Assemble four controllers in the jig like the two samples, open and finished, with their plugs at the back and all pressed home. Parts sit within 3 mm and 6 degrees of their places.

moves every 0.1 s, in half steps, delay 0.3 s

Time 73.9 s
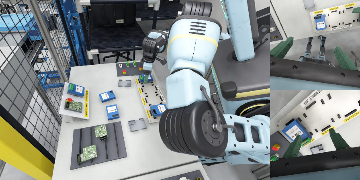C545 R521633417500600500480500402074e567593480 L539581358500600500524500597110e522556291

B501500480
B501500491
hold
hold
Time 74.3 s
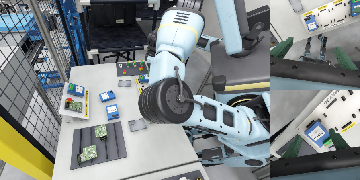C545 R528633430500600500469500405074e579593486 L539581369500600500535500594110e515556302

hold
hold
hold
R494498499500498500500
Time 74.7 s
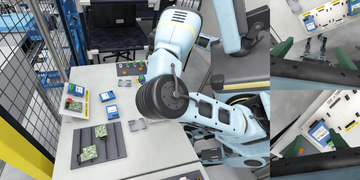C545 R528633430500600500468500405074e579593486 L539581369500600500536500593110e515556303

R483496497500496500500
R457490490500490500500
R430488482500484500500
R402492477500478500500
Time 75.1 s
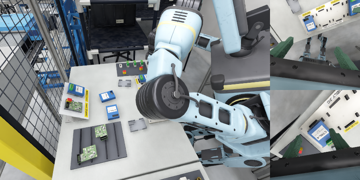C545 R526632430500600500469500405074e578592485 L539581370500600500536500593110e515556303

R385502474500474500500
R383522475500472500500
R392544479500474502500
R418562485500480502500
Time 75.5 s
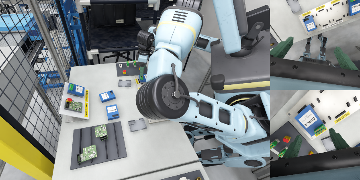C545 R507631425501600500485500401074e567590472 L539581370500600500536500593110e515556303

R445568490500488502500
R471554495501494504500
R487532498
R498514500
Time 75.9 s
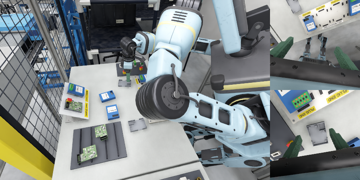C545 R489643421502600500500500400074e558593454 L539581369500600500536500593110e515556303

R500506500500500500500
hold
hold
R502506500 L493502497500502500500
